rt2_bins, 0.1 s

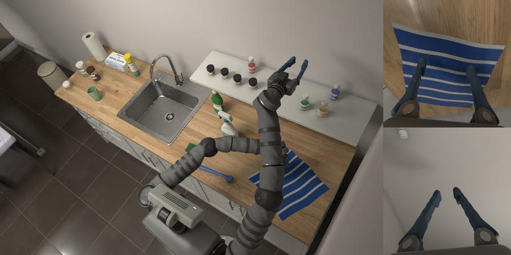R 787 -65 1604, 99 8 -12, -9 100 -4, 34. L 599 -96 952, 0 0 -100, 95 -30 0, 111. Camera 1 -478 2527, 28 51 -81, 65 -73 -23

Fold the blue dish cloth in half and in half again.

0 128 128 128 128 128 128 185 128 129 121 128 128 128 27
